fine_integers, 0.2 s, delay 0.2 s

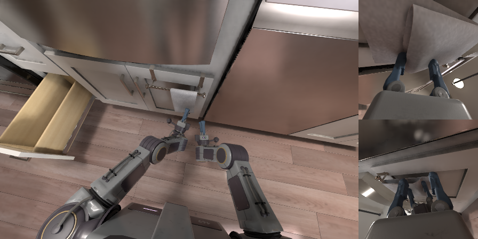R 461 -76 300, 94 23 26, 25 6 -97, 43. L 503 17 345, 87 -22 44, -43 11 90, 46. Base. Camera 215 10 947, 36 7 -93, 18 -98 0
46095,-7607,30019,-10981,8614,-11240,4307,50261,1736,34516,9390,7260,11723,4606,0,0,0

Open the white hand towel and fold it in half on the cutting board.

46066,-7603,30014,-10982,8614,-11238,4307,50294,1729,34528,9402,7279,11717,4706,1,0,0
